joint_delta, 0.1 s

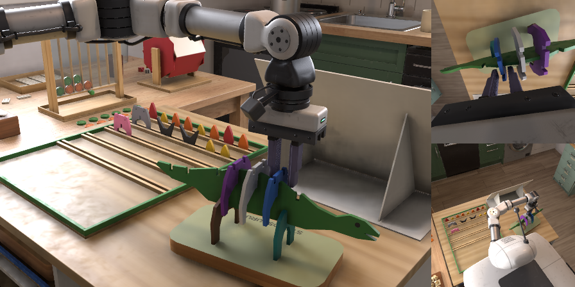R joints 17 95 93 79 85 88 79, 576 -498 148, 0 0 -100, -10 99 0, 21. Torso joints 650. Base. Camera -56 -838 487, 74 56 -37, 60 -80 0

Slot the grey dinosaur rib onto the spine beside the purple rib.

R500505497500497504500500 B500500500
